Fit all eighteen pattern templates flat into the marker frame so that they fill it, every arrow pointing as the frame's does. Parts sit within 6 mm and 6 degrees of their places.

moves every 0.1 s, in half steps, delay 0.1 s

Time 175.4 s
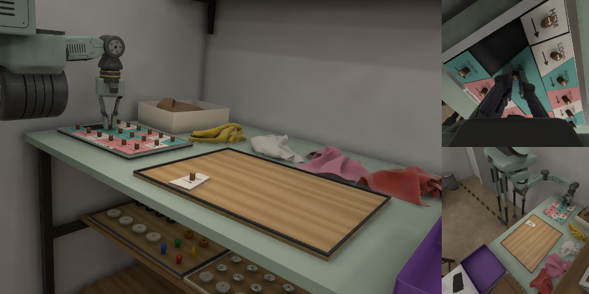C515 R414570549500600500591500542011e352518484

R500500500500500500497
R500500500500500500497
R500500500500500500497
R500500500500500500497
R500500500500500500520
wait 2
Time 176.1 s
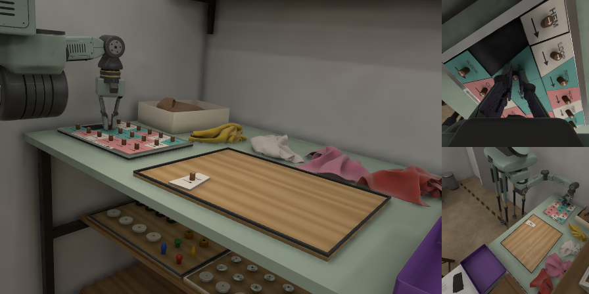C515 R414570549500600500591500542018e352518484

hold
hold
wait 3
R500494500
R500486498
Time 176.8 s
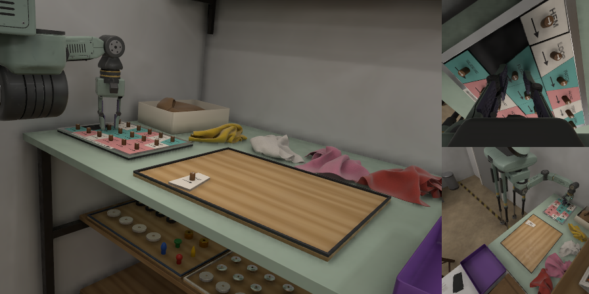C515 R414570549500600500591500542031e352518484

R505472490
R514460479
R530456463
R544464446
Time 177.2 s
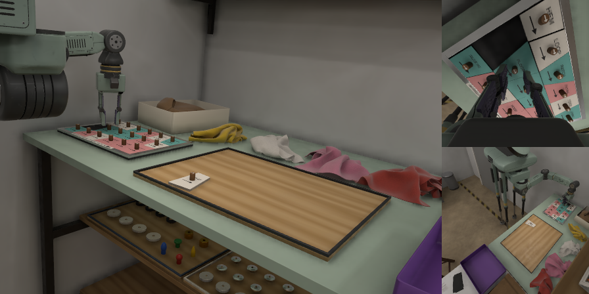C515 R416563546500600500591500542031e352515483

R560478424
R572492407
R577498397
R579500395
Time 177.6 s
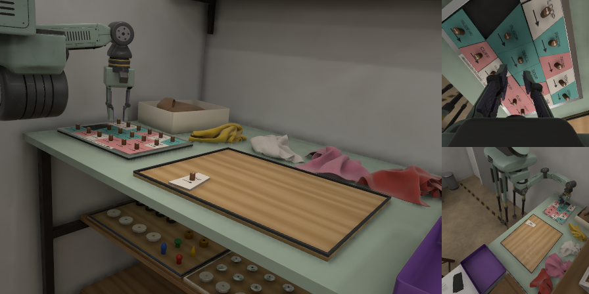C515 R428560530500600501591500542031e353512483

R583502392
R585504394
R583504394
R581502392
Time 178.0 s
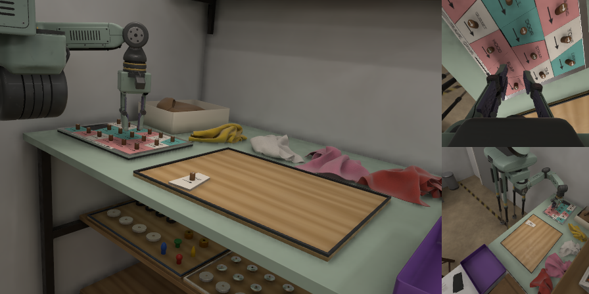C515 R445560508500600501591500542031e359508488

R581500394
R583500398
R585500396
R585500392
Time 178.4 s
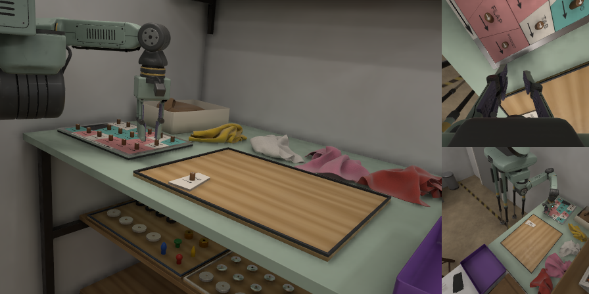C515 R462560486499600501591500542031e375503496

R587498396
R589496396
R580502403
R567510410e620512522
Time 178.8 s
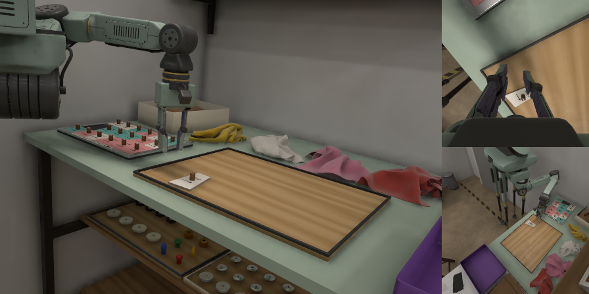C515 R481560463499600501591500542031e400495502

R553518429e599528518
R539522452
R525518474
R511510489
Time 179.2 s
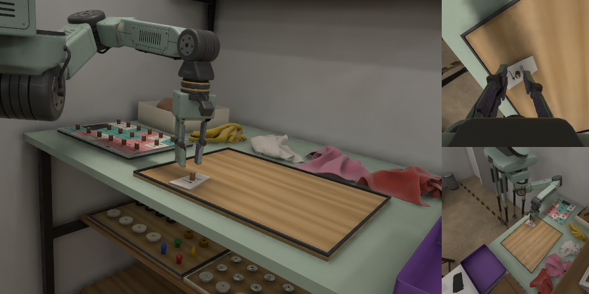C515 R489564452499600501591500542031e416499504

R504504498
hold
hold
R502510500
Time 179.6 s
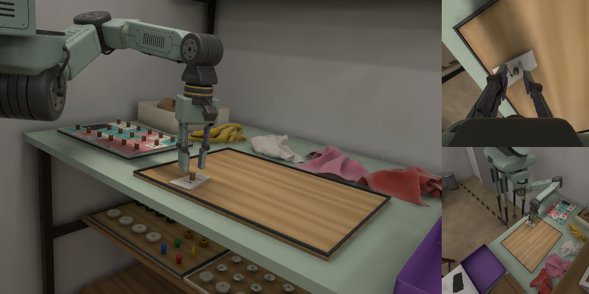C515 R490564451500600500591500542031e417499504

R506520499
R506526499
R504524498500500500477
R502518500
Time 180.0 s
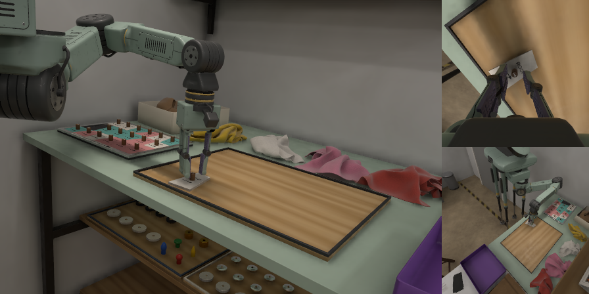C515 R491569451500600500591500542028e419501505

hold
R500502500
hold
hold
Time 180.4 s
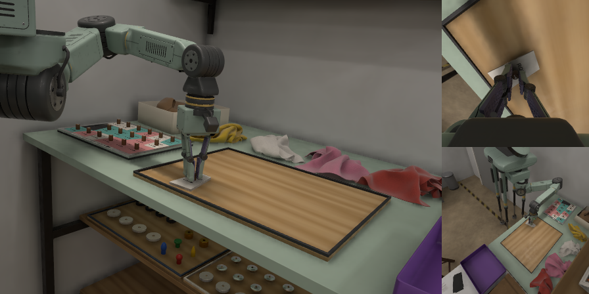C515 R491570451500600500591500542012e419501505

hold
R500500500500500500496
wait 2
R500494500
R500486500
R493474507
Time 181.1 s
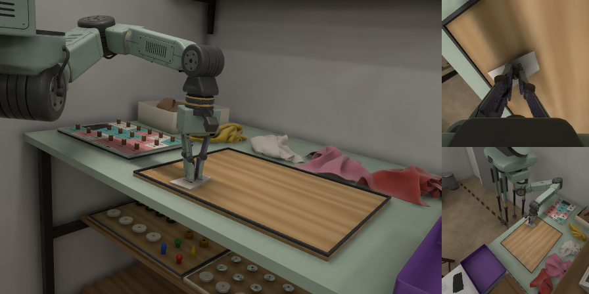C515 R491569451500600500591500542011e419501505

R484464519
R468458539
R452460556
R438468576
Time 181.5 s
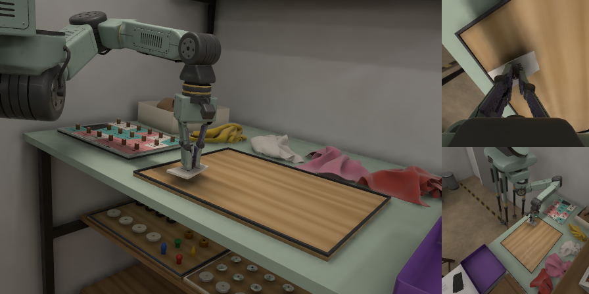C515 R487562457500600500591500542011e407500504

R427480589500498502500
R420494599
R415502602
R413504606
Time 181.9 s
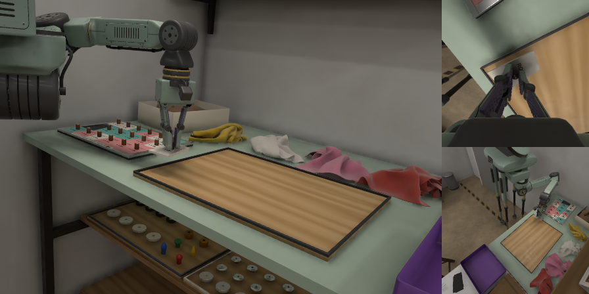C515 R471558475500600500590500543011e381506500

R417502606
R419504606
R421504603e430516459
R420500601e435486451
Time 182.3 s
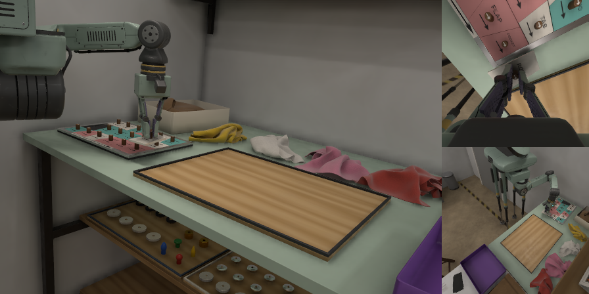C515 R454559497500600499590500543011e363512491

R418494598e446482454
R412496600e452496459
R412498596
R414500598500498500500
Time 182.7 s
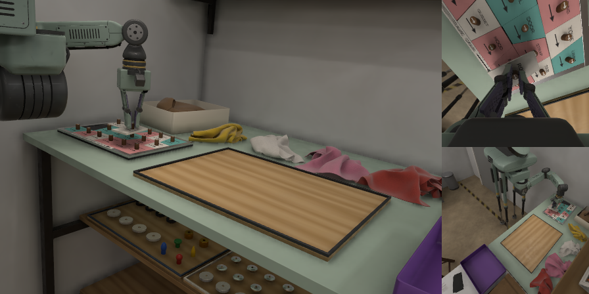C515 R436558517500600499590500543011e353511483

R418500600
R418500600
R420502599
R422512593
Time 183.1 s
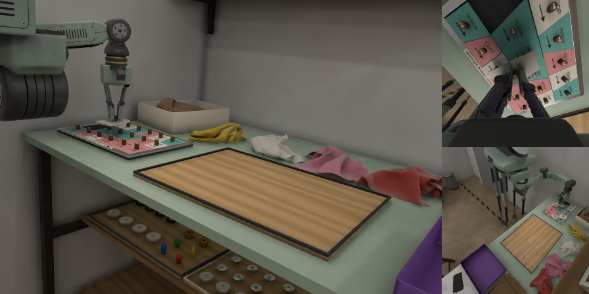C515 R417558540501600499590500544011e350514481

R431524586
R447530569
R460532554
R477530534
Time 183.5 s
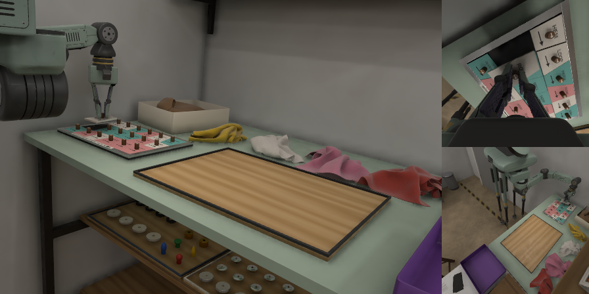C515 R405562553501600499590500544011e352516483

R490526517
R497518506
R502510502
R500506502
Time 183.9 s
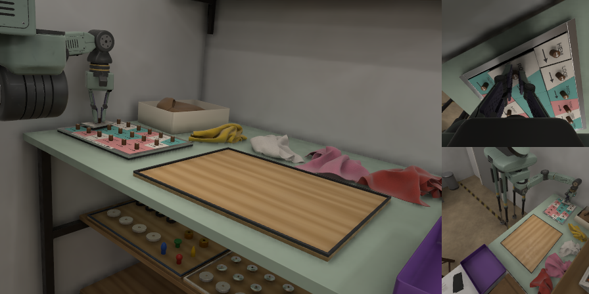C515 R403567557500600499590500544011e352518483

hold
R500502502
hold
hold
hold
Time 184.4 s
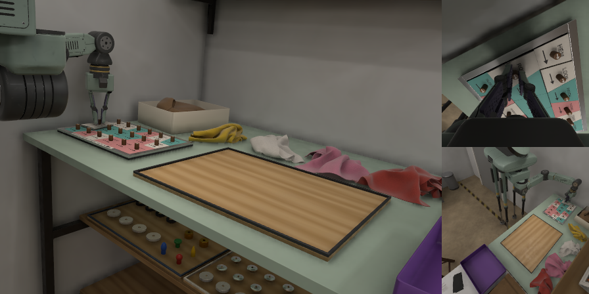C515 R403568557500600500590500544011e352519484

R500502500
hold
R500504500
R500504500
R500506500
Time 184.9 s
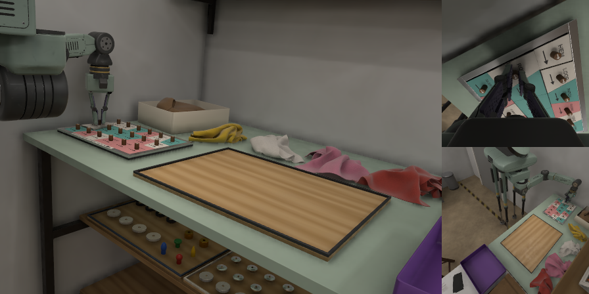C515 R403569557500600500590500544011e352519484

R500506500
R500506500
R500504500
hold
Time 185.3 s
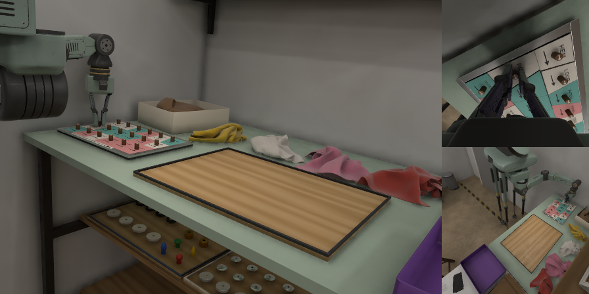C515 R403570557500600500590500544011e352520484

hold
R500502500500500500520
hold
hold
hold
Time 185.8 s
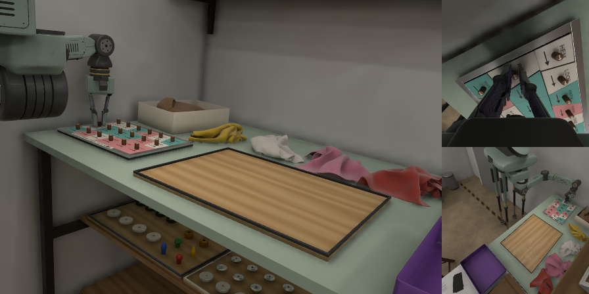C515 R403570557500600500590500544023e352520484

hold
hold
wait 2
R500496498
R500492498
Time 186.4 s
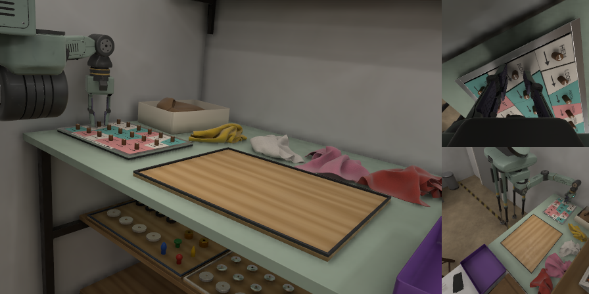C515 R403570557500600500590500544032e352520483

R500480498
R500468496
R502446482
R503428466e490444479
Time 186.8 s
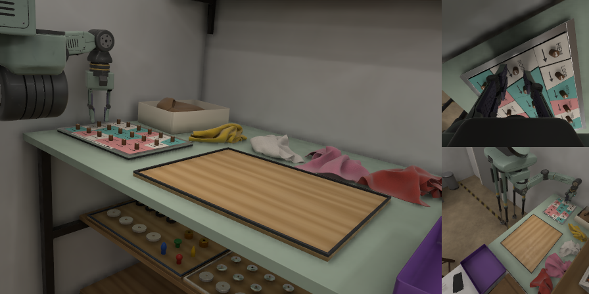C515 R403563556500600500590500544032e352516483

R503414446e483426464
R507404430500500500529
R508406420
R510416421
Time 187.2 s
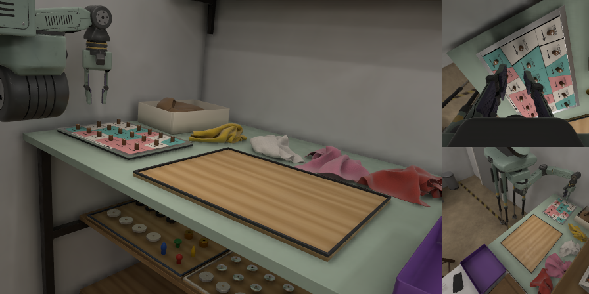C515 R404545542500600501590500544039e348503474

R509436429
R506456444
R503474466
R502486484
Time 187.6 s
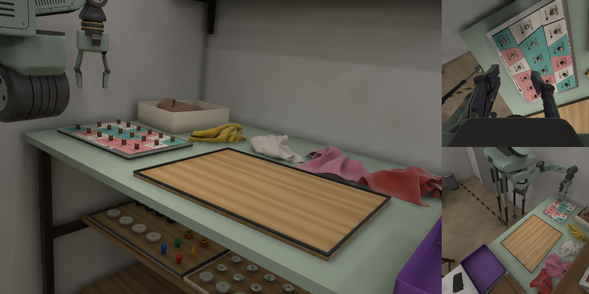C515 R406534531500600501590500544061e345498468

R501496494
R500500498
hold
hold
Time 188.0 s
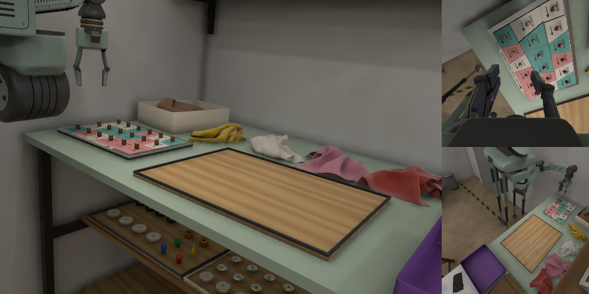C515 R406534530500600500590500544061e345497468

hold
hold
hold
hold
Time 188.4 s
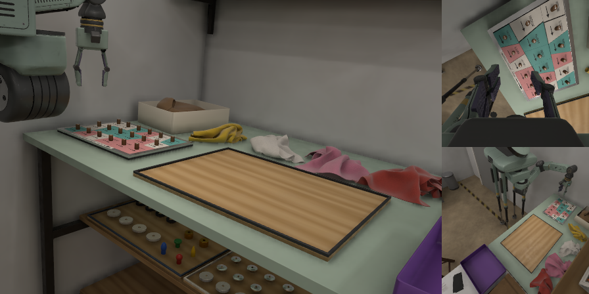C515 R406534530500600500590500544061e345498468

hold
hold
hold
hold
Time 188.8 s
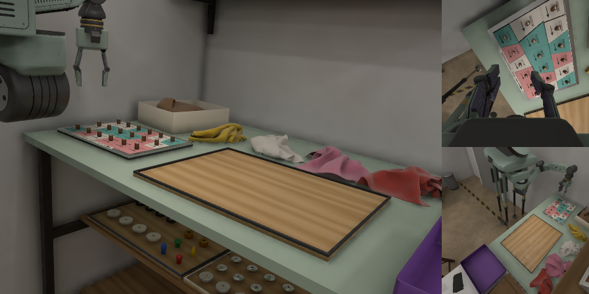C515 R406534530500600500590500544061e345498468

done
